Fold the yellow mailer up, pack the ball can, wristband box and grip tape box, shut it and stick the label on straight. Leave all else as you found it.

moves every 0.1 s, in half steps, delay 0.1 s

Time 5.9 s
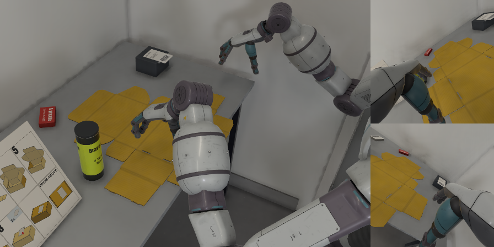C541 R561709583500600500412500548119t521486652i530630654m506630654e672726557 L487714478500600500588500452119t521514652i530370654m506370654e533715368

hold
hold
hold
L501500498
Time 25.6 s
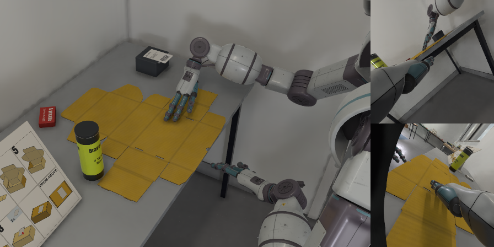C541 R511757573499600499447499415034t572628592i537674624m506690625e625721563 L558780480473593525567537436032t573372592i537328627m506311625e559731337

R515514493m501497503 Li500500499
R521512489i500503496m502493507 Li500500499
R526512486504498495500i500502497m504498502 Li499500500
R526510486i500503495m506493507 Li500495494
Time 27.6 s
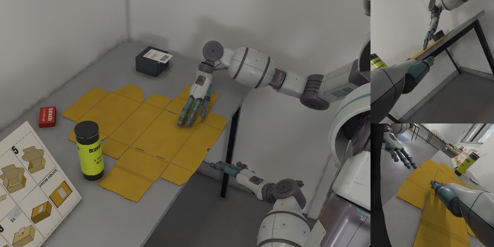C541 R523756566499600499448499414035t572628592i538679618m507688627e637725563 L557779480473593525567537436034t573372592i537325623m506311625e559730337

R478492509503496499500i499499501m499502498 L491500501
R476494508500496500500i500498502m499504496 L491498501i501494492
R473496509500496500500m500504496 L491498501
R475500510501496498500i500499501m500502498 L491496501
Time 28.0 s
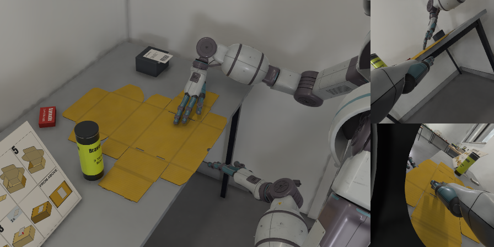C541 R518754568501600500451500413035t572628592i538678618m506688628e631722564 L555779480472593525567537436032t573372592i537329627m506311625e558730337

R475502510503496499500 L492496499
R475504510502496501500 L494496500
R478506509500496500500 L494496500i500501500
R482512508500496500500 L493494502i500497495
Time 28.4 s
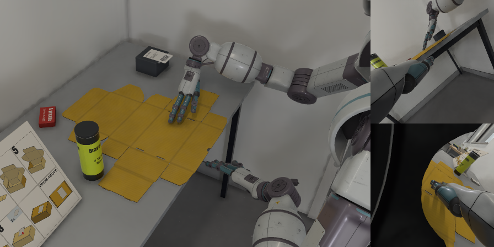C541 R513754571501600501454501411035t572628592i538677619m506690626e624719565 L553778480473593525567537436034t573372592i537326624m506311625e557729337

R489520507 L495494502
R495526502 L496494501
R498528499m499500500 L496492501
R499526497 Li500501500
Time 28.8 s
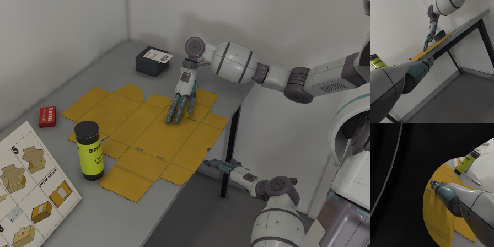C541 R510757572501600500456500410037t572628592i538677619m507693622e621719564 L552777481473593526567537436034t573372592i537326624m506311625e556729337

Li500497495
Rm499495506
Rm499494507 Li501494493
R501512498508500495500i500498502m499493509
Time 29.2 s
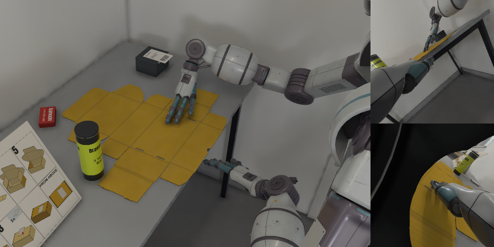C541 R510759572499600497456497410038t572628592i538678618m507695619e621719563 L552776481473593525567537436033t573372592i537327625m506311625e555729337

Rm498492510 L497492501i500501500
Ri500498503m499491510 L497482501i500501500e489496502
Rm499490511 L496476501
R499512497m499489512 L495476502i501494492
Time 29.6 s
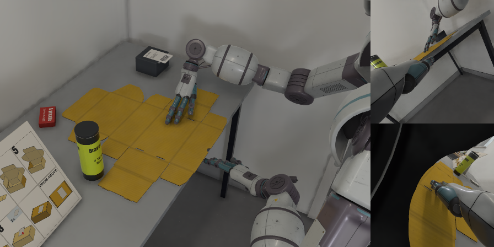C541 R510759572498600497456497410038t572628592i537678618m506694620e621720563 L551774481473593526567538436032t573372592i537329627m506311625e555728337

Rm499490511 L494478504m500501502
Ri500499501m499490511 L492478505m500501502
Rm499490511 L487478508
Rm499487514 L484480509m500497497
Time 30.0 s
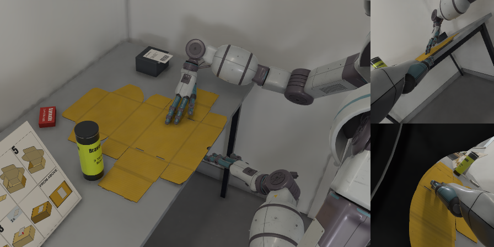C541 R510759571498600497456496410037t572628592i537677620m506693621e621720563 L551769481473593526567538436032t573372592i537326624m506314629e553728338

Rm499487515 L483480511i500501500m500495495
Ri501499501m499486515 L484480509i500497495m499494494
Rm499488514 L484480509m499494493
Ri501499501m500486515 L483480511m499496495e481494510
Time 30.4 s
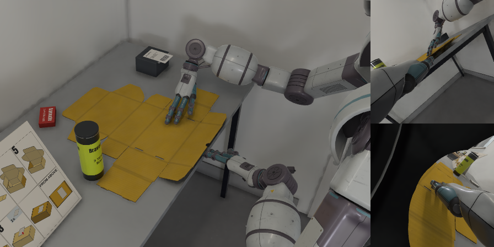C541 R510759571498600497456496410036t572628592i537677620m506692622e621720563 L548765483473593525567537436031t573372592i537328626m507313630e551727339

L481480510m499495494
Rm500485516 L481480510i500501500m499494493
Rm500484516 L481480510i501497495m499494492
Rm500484516 L479480511m499494493
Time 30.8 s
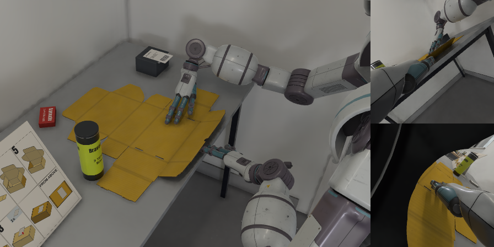C541 R509759571498600497456496410036t572628592i538677620m506692623e621720563 L545762484473593525567537436033t573372592i537327625m507312628e548726341

Rm500484516 L477482511i501494493m499495493
R503516503i499501499m500484516 L477484511
L479486511i500501500m499495494
Rm501483517 L479488511i500501500
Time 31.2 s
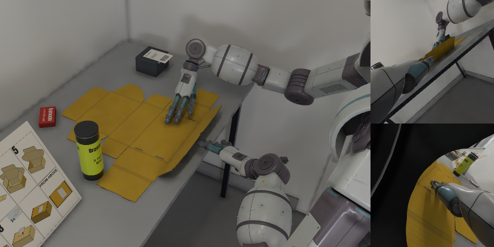C541 R509759571498600496456496410035t572628592i538677620m505691624e621720563 L541758486473593525567537436034t573372592i538325623m507310625e545726343

L476488513m499496495
L476486513i500494492e481492510
Rm501482517 L478488513
L476492513m498496495
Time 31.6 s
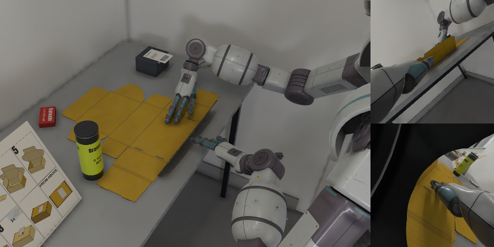C541 R509758571498600497456496410036t572628592i537677619m505691624e621720563 L537755488473593525567537436033t573372592i537329627m507309625e542725345

Rm501482517 L476492515m498497495
L476494513
Rm502482517 L476494513i500501500m498497496
L474496512i501497495m499498497
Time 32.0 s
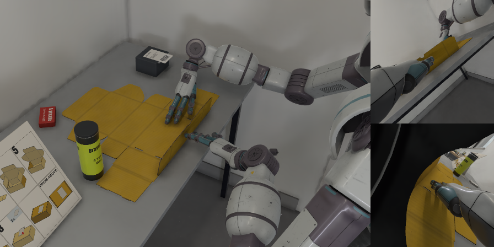C541 R509758571497600496456496410035t572628592i537677619m506690625e621720563 L533754491473593525567537436034t573372592i537326624m506310624e540724347

L472498513m499497496
L472502513m499498498e484494509
L474504514m498498498
Rm502481518 L474504512m498498498
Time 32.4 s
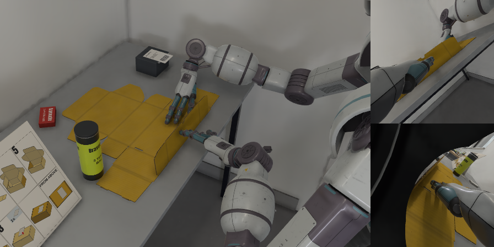C541 R509758571497600496456496410035t572628592i537677619m506690625e621720563 L528753493472593526567538436035t573372592i537326624m506309623e538723349

L479502510i500501500m498499499
Li500497495
Lm499500500
Lm499501501
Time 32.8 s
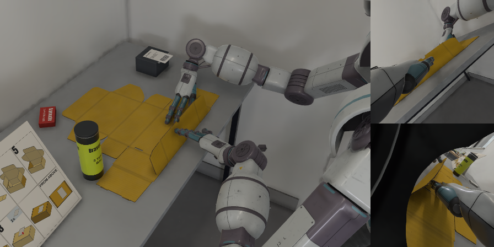C541 R509758571497600496456496410035t572628592i537677619m506690625e621720563 L525753495472593526567538436034t573372592i537328627m506308623e536723350

hold
L510500497497500497500m499501502
L525496490496500494500i500501500m499502502
Rm502480518 L533494484495500492500i501496495
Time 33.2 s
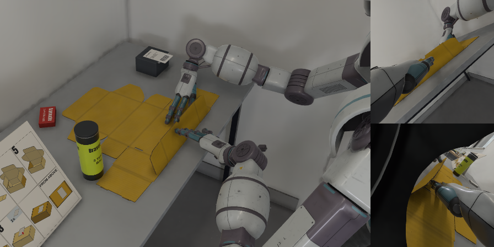C541 R509758571497600496456496410035t572628592i537677619m506690625e621720563 L525753494472593525567538436035t573372592i537326624m505308623e536723350

L535492481493498491500m500503503e498498499
Rm502480519 L534486483492498493500m501501501
L531482484492500493500i500501500m500501501
L531480486492500493500i500501500
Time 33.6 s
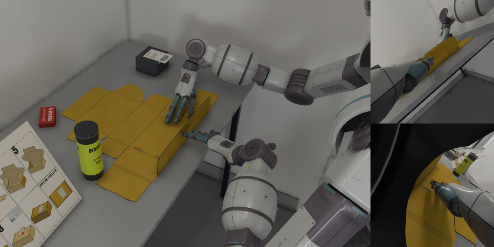C541 R509758571497600496456496410035t572628592i537677619m506690626e621720563 L533751490476595522569532435034t573372592i538325623m506312627e537723349

L528476487494500494500i500501500
Rm501480518 L525470490494500494500i500494492m500499499
L520464492494500494500e485496518
L516460497494500494500m501499499
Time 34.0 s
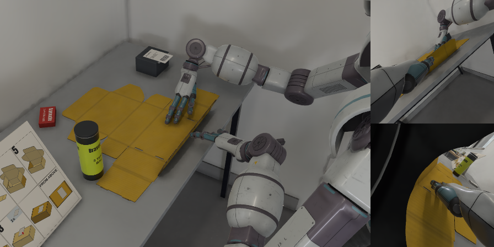C541 R509758571497600496456495410035t572628592i537677619m506690626e621720563 L540745487481596518570526434031t573372592i537329627m506312627e537723350

L511460500492500493500m501499499
L508458503492500493500i500501500m500499499
L504458506494500494500i501497495
L502472505
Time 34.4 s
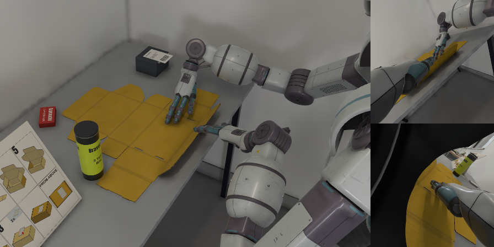C541 R509758571497600496456495410035t572628592i537677619m506689626e621720563 L543737486485598514571520433033t573372592i537327625m507311626e534723356

hold
L499500502498500499500
L499500502i500501500
hold
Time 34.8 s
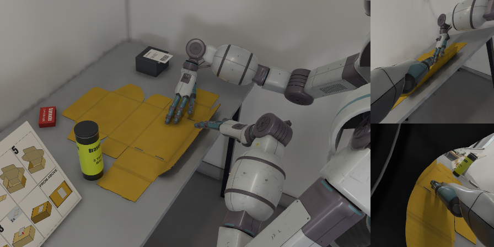C541 R509758571497600496456495410035t572628592i537677619m506689626e621720563 L543733486487598512571518432034t573372592i537326624m506311626e532723359

Lt507504502i499503503m500501501
Rm501481517 Lt525528517i497511510m500511510
Lt523564540i495523517m500528520
Lt492596555i494534521m500544524
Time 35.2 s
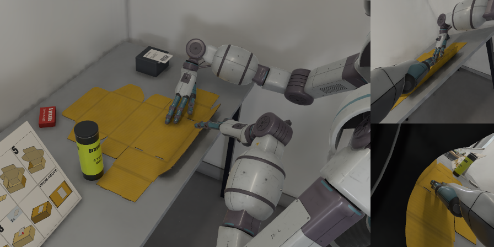C541 R509758571497600496456495410035t572628592i537677619m506689626e621720563 L543733486487598512571517432035t582379596i536334632m506313629e532723359

Lt437610545m500540516
Lt432581523i498517507m500529508
Lt448546503i500507503m500516504
Lt482519496m500508502
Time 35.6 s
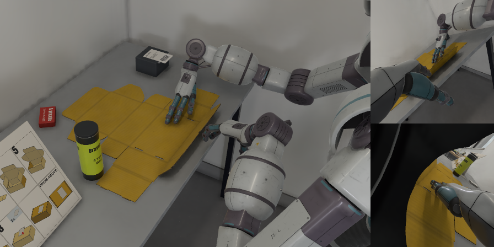C541 R509758571497600496456495410035t572628592i537677619m506689626e621720563 L543733486487598512571517432111t545496656i530368652m506362653e532723359

Rm502482518 Lt490507498
Lt495499500i500504501m500502500
L493496512503498503500t496493501i500507501m500505500
L486490527505494508500t498490501i500509501m500508500e496506524
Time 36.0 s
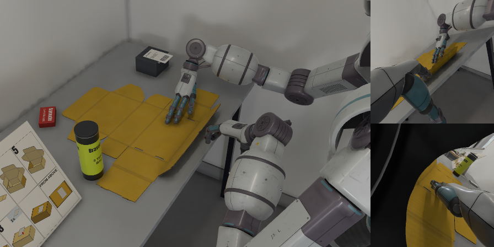C541 R509758571497600496456495410035t572628592i537677619m506690626e621720563 L543733486487598512571517432119t523513652i530372654m506370654e532723359

Rm501481518 L481488536507492511500t499489500i500507499m500510500
Rm501481518 L480490537509492512500t499490500m500510500
Rm501481517 L480492537509494512500t500490500i500505499m499511500
L481492536508494513500t500489500i500507500m499511500
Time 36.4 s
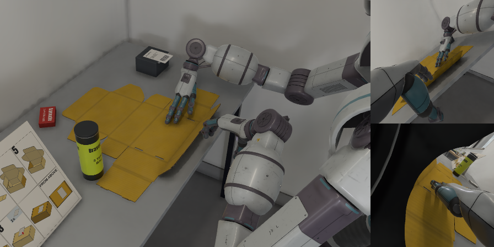C541 R509758571497600496456495410035t572628592i537677619m507690626e621720563 L540730492480597516573526437097t521500653i530384655m506381654e532725365

L478492537508492513500t500489500i500509500m500511500
Rm501482516 L478496537509492512500t500489500i500510500m500511500e500508530
L478500537509492512500t500497500i500511500m500510500
L478504537510494512500t500498500i500504500m500505500
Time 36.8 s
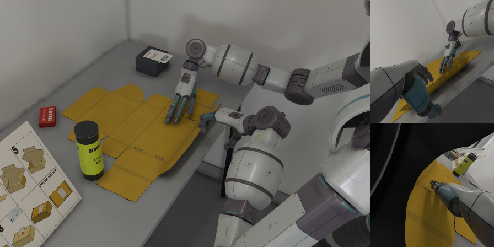C541 R509758571497600496456495410035t572628592i537677619m506689626e621720563 L535728500470593520574536443072t521487653i530394655m506394654e532727372

L477508534510494512500t500498500i500504500m500504500
L478512532509492512500i500502500
L478516532509492512500t500496500i500505500m500502500e506508517
L476522530508494513500t500501500i500501500
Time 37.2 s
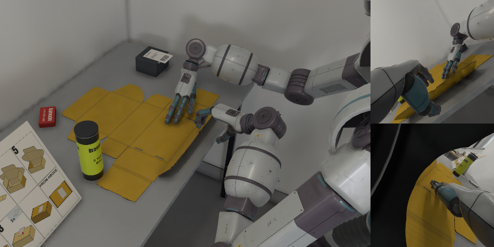C541 R509758571497600496456496410035t572628592i537677619m506690626e621720563 L530729507461589525573546449063t521484653i530400655m506401655e534730377

L476528525508494513500t500500499m500499500
L477532522510492512500t500501500m500499500
L480534520510492512500t500499500
L479536518509494512500e510508502
